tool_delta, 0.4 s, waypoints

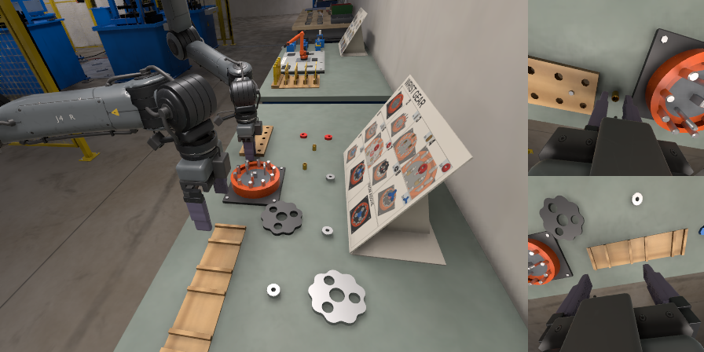R -127 349 388, 0 100 0, -18 0 -98, 94. L -80 471 767, 0 100 0, -12 0 -99, 29. Base. Camera 506, -4 59 80, 100 7 0

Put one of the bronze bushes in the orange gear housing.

R500500500 L500498514501500500500 B500500500
